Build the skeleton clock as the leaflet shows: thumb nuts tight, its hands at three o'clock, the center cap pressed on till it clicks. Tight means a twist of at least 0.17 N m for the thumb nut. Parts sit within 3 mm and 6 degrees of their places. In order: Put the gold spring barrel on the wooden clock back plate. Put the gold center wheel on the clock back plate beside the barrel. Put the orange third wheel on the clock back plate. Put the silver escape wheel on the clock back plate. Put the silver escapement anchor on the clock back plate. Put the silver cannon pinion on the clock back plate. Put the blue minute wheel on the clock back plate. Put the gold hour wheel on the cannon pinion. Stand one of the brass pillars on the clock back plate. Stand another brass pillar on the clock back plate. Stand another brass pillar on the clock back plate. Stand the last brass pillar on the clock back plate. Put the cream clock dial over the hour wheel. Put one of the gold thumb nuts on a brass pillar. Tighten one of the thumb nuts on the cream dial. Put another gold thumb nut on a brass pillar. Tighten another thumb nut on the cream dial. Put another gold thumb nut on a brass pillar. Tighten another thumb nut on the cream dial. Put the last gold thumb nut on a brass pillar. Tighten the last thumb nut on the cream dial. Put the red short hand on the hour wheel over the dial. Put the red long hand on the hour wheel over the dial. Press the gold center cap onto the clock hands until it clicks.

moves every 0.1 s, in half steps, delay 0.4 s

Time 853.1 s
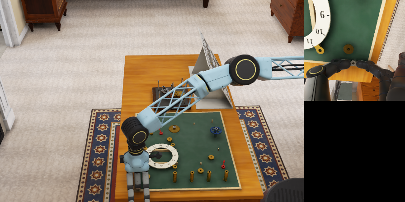C537 R479797500501600498509498400013t500478657i530620661m500514660r470622660e577692546

Ri500492505r500492505
Ri500494504r500494504
Ri500494503r500493504
R496498500e500476516
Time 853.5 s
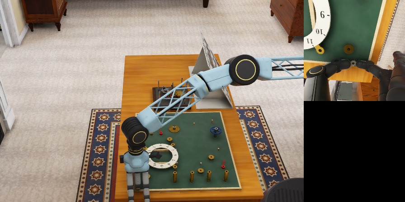C537 R479797500501600498509498400012t500478657i530611668m500514660r470612667e577692546

R496490500r500498501e501470518
R496484500t500503499i500498501r500498501
R496484500
R496484500
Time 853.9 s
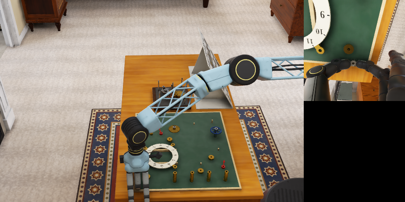C537 R479797500501600498509498400012t500478657i530602673m500514660r470603673e577692546

R497482502
R497468502
R497456502
R496464500
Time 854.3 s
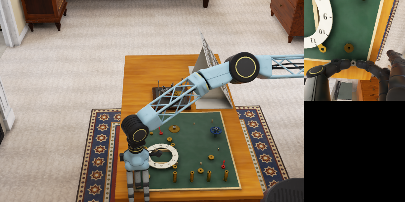C537 R479793500501600498509498400012t500478657i530600674m500514660r470600674e577689547

hold
hold
R497504499
hold
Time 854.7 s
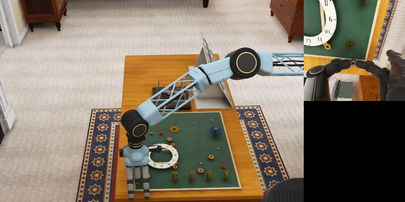C537 R479785501500600498509498400012t500478657i530600674m500514660r470600674e578683548

hold
R506488534500508500500
R517472567500514500500
R525458592500518500500
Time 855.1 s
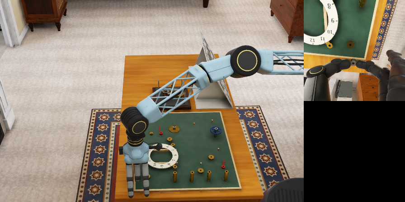C537 R479785501501600498509498400012t500478657i530600674m500514660r470600674e578683548

R527460591499518498500
R524464586499518498500e526416582
R525462588499518498500e530422577
R524460591499518498500e533424571
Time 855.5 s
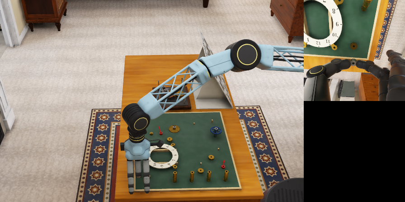C537 R482781509500600498503498400012t500478657i530600674m500514660r470600674e579672558

R523462589501518497500e534426564
R524476591501518497500e534434561
R525492597501520497500e535444563
R527500603501520497500e535450563
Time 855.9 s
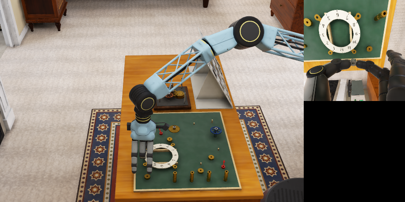C537 R487773526500600497491497400012t500478657i530600674m500514660r470600674e584659573

R525498599500520500500e536452560
R525498599500520500500
R525500597499520498500
R524500598501520497500
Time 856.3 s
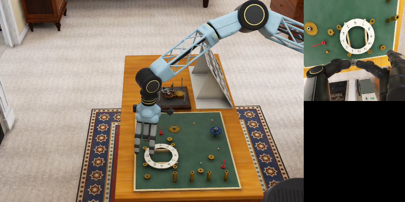C537 R492768545500600498477498403012t500478657i530600674m500514660r470600674e589650585

R525502597501520497500
R527500596500520500500
R528500597500522500500
R528498600500520500500
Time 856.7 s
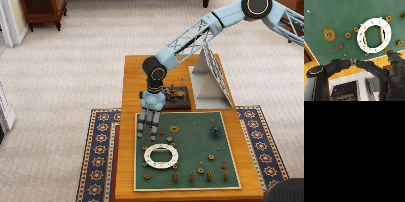C537 R498767565500600497464498407012t500478657i530600674m500514660r470600674e595644596

R525500599501520497500e540474551
R524500598501520497500
R524502598500520500500
R525504597500520500500
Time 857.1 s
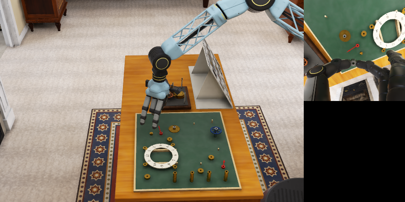C537 R504766587499600498449498414012t500479657i530600674m500514660r470600674e601640605

R526504598500520500500
R526502598500520500500
R525500599500520500500
R526498598502520499500
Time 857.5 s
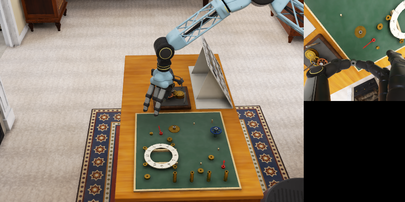C537 R509766604499600498439498421012t500479657i530600674m500514660r470600674e606638614

R524500595502520499500
R521506578500516500500
R517510560500512500500e529494529
R514514550500510500500e525496527
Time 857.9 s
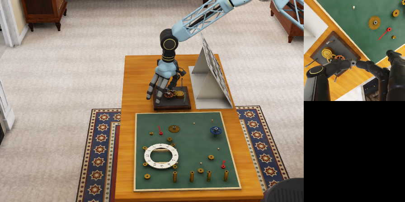C537 R514765623499600498429498430012t500479657i530600674m500514660r470600674e612637621

R512514547500508500500e522494522
R508508533
hold
hold
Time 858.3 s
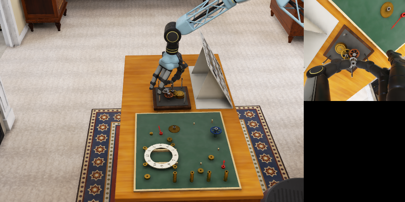C537 R519766639499600498421498439012t500479657i530600674m500514660r470600674e616638627

R497504499
hold
hold
R498510501
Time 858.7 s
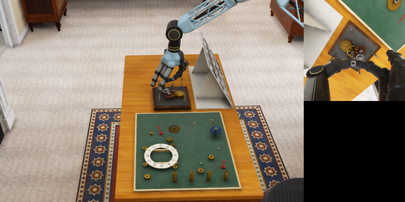C537 R520767644498600498420498440012t500479657i530600674m500514660r470600674e617639629

R498514501
R499518503
R499516503499500498500
hold
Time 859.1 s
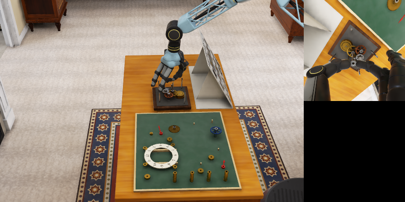C537 R520767644498600498420498440012t500479657i530600674m500514660r470600674e616639629

hold
hold
hold
hold
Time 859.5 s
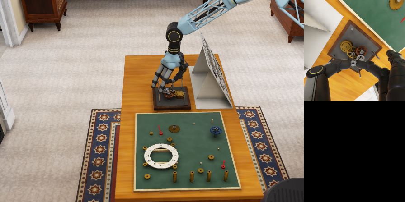C537 R521770644499600498420498440012t500479657i530600674m500514660r470600674e616640630

R497506502
R498508501
R498510501
R497510499
R497510499
R497510499
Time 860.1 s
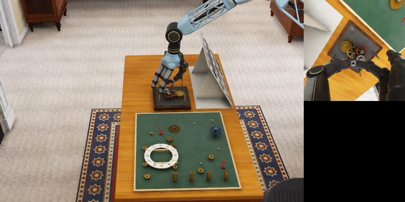C537 R521770644499600498420498440012t500479657i530600674m500514660r470600674e616640630

R500510500
R500508500
R498508501
hold
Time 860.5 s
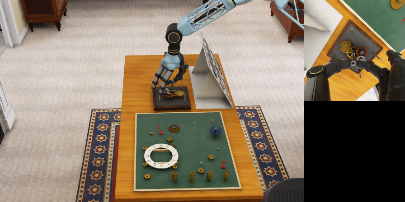C537 R521771644499600498420498440012t500479657i530600674m500514660r470600674e615641630

hold
hold
hold
hold
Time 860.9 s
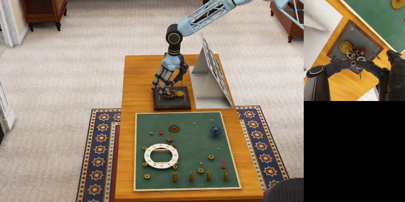C537 R521772644499600498420498440012t500479657i530600674m500514660r470600674e615641630

hold
R500502500
hold
hold
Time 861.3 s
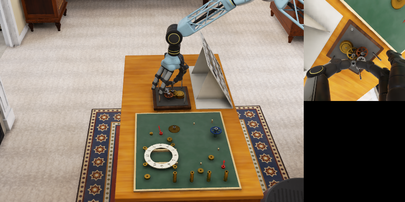C537 R521772644499600498420498440012t500479657i530600674m500514660r470600674e615641630

hold
R497506502
R495508503
R495512503
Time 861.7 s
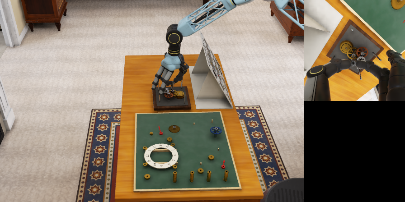C537 R521772644499600498420498440012t500479657i530600674m500514660r470600674e615641630

R496514500
R497514499
R498512501
R498514501
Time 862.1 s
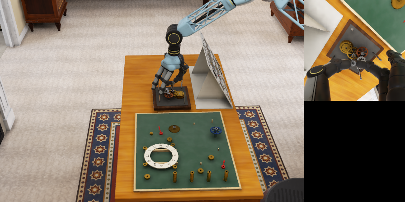C537 R521773644499600498420498440011t500479657i530600674m500514660r470600674e615642630

R498514501
hold
hold
hold
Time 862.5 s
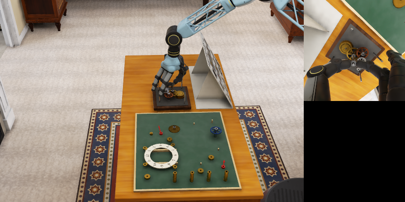C537 R521774644499600498420498440011t500479657i530600674m500514660r470600674e614643630

R497512502
R497518502
R497524499
R497522499
R497522499
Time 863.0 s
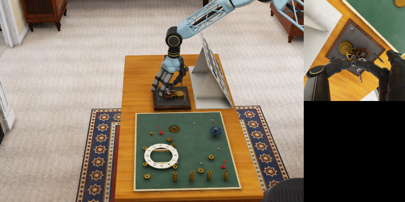C537 R521775644499600498420498440011t500479657i530600674m500514660r470600674e614644630

R498522501
R498524501
R497522499
R497516499
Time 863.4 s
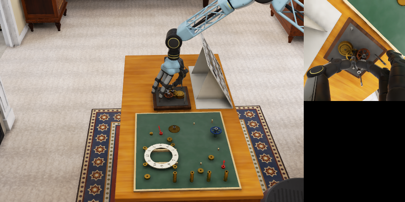C537 R521779644499600498420498440011t500479657i530600674m500514660r470600674e613646630

hold
hold
Rm500497499
Rt500501500m500499500
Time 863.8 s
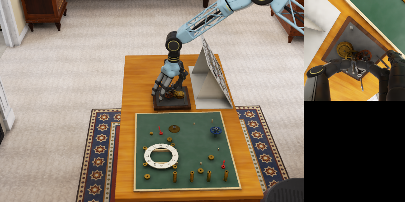C537 R521783644499600498420498440011t500479657i530600674m500514660r470600674e612648631

Rt500499500m500501500
hold
Rt500499500m500501499
Rt500498500
